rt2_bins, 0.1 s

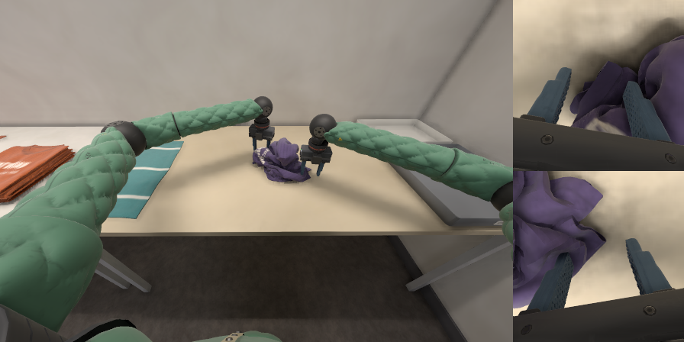R 718 -143 39, 0 0 -100, 0 -100 0, 56. L 853 81 44, 0 0 -100, -20 -98 0, 56. Base. Camera 148 10 522, 75 10 -66, 13 -99 0

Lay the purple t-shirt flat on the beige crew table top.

0 128 129 124 128 128 128 125 128 127 122 128 128 128 126 128 128 128
